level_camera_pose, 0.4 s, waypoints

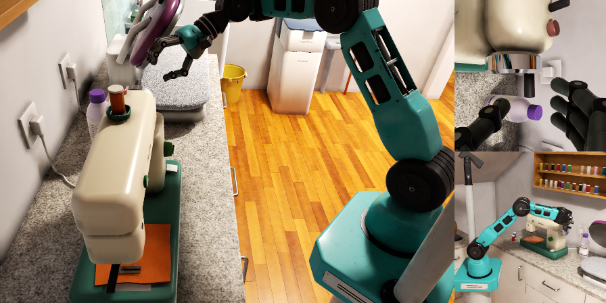R -131 362 786, -72 53 -45, -57 -82 -8, 37, tips 0 -27 122, 19 26 123, 0 25 123, -19 26 123. Camera 660, 4 61 79, 100 -7 0
R467591447428553455443418492037t500500500i500500500m500500500r500500500

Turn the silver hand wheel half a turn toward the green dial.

R467592448429552453443418496038
